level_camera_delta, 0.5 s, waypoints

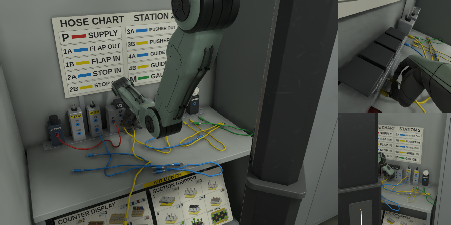R -176 697 1198, -36 93 11, 85 28 45, 0, tips 22 44 129, 27 68 131, 8 54 76, -13 52 67. Base. Camera 733, 0 46 89, 100 0 0

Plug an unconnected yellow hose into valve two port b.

R486496517501500500500t504525485i503475481m500500499r500500500 B500500500
